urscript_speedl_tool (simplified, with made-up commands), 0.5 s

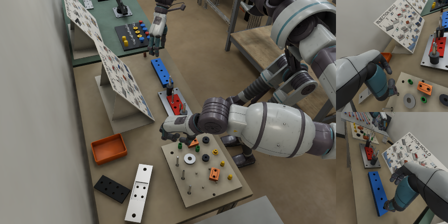R -47 745 1072, -1 100 0, -43 0 -90, 71, tips 21 12 153, 34 103 155, 9 104 155. L 32 758 505, -1 100 1, 94 1 -35, 7, tips 24 -38 133, 26 -78 135, 9 -54 93. Base. Camera 885, 0 76 65, 100 0 0

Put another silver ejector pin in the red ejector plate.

right: speedl(in_tool([0.000, 0.000, 0.000, 0.00, 0.00, 0.00]), a=5)
right: rq_move(102)
right: set_thumb([0.000, 0.000, 0.000])
right: set_index([0.000, 0.000, 0.000])
right: set_middle([0.000, 0.000, 0.000])
left: speedl(in_tool([-0.080, 0.034, 0.037, -0.03, -0.02, -0.07]), a=5)
left: rq_move(239)
left: set_thumb([0.000, 0.000, 0.000])
left: set_index([0.000, 0.000, 0.000])
left: set_middle([0.000, 0.000, 0.000])
set_base([0.000, 0.000, 0.000])
